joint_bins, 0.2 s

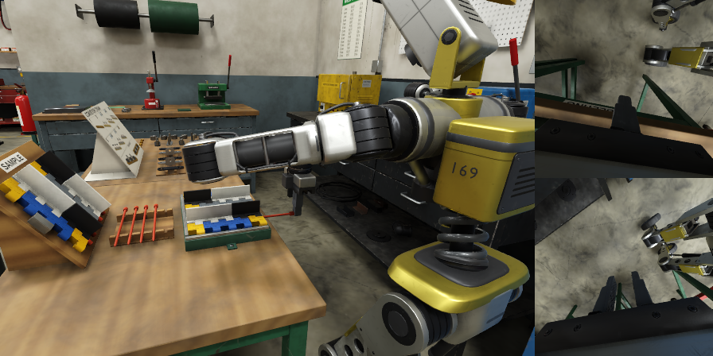R joints 86 64 -72 138 -81 101 9, 291 -215 153, 0 0 -100, -91 41 0, 28. L joints 65 61 -79 138 74 -92 -22, 287 201 40, 0 1 -100, -99 14 0, 0. Torso joints 405. Base. Camera -355 612 412, 85 -41 -34, -43 -90 2

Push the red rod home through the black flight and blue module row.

128 128 128 128 128 128 128 64 128 133 129 128 129 129 124 1 128 128 128 128
